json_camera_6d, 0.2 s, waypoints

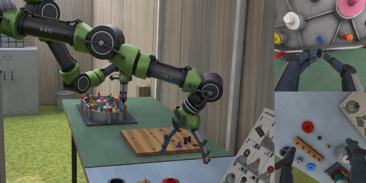R 149 198 1210, -3 98 20, 90 11 -42, 126, tips 0 -75 146, 12 74 147, -12 74 147. L -77 39 2168, -4 99 12, 5 -12 99, 16, tips 0 17 145, 12 -16 147, -12 -16 146. Base. Camera 567, 3 -98 -20
{"right": {"position": [0.149, 0.198, 1.210], "rotation": [0.436, -0.163, 0.885, 0.899, 0.111, -0.423], "gripper": 0.126, "thumb": [0.000, -0.075, 0.146], "index": [0.012, 0.074, 0.147], "middle": [-0.012, 0.074, 0.147]}, "left": {"position": [-0.077, 0.039, 2.168], "rotation": [-0.998, -0.048, 0.043, 0.049, -0.122, 0.991], "gripper": 0.016, "thumb": [0.000, 0.017, 0.145], "index": [0.012, -0.016, 0.147], "middle": [-0.012, -0.016, 0.146]}, "base": [0.000, 0.000, 0.000]}

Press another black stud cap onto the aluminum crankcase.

{"right": {"position": [0.149, 0.198, 1.210], "rotation": [0.436, -0.163, 0.885, 0.899, 0.112, -0.423], "gripper": 0.126, "thumb": [0.000, -0.075, 0.146], "index": [0.012, 0.074, 0.147], "middle": [-0.012, 0.074, 0.147]}, "left": {"position": [-0.076, 0.022, 2.165], "rotation": [-0.998, -0.048, 0.044, 0.049, -0.121, 0.991], "gripper": 0.016, "thumb": [0.000, 0.017, 0.145], "index": [0.012, -0.016, 0.147], "middle": [-0.012, -0.016, 0.146]}, "base": [0.000, 0.000, 0.000]}
